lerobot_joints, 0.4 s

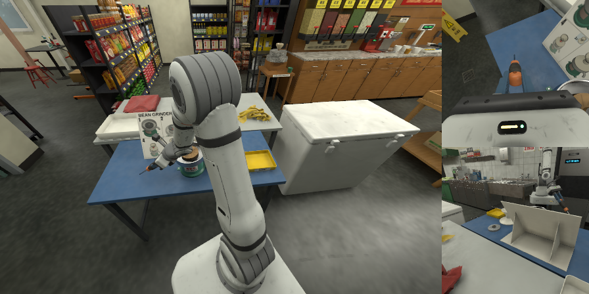R joints -5 19 130 103 30 44, 561 153 1007, 50 54 -68, 73 -69 -1, 24. Torso joints 521. Camera -4 110 1558, 64 -35 -68, -48 -88 0
{"j1.pos": -4.9, "j2.pos": 19.2, "j3.pos": 129.7, "j4.pos": 102.9, "j5.pos": 30.3, "j6.pos": 44.2, "grip.pos": 22, "t1.pos": 521.4}

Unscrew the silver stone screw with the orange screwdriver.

{"j1.pos": -4.3, "j2.pos": 15.3, "j3.pos": 126.2, "j4.pos": 81.2, "j5.pos": 26.3, "j6.pos": 68.6, "grip.pos": 13, "t1.pos": 521.4}
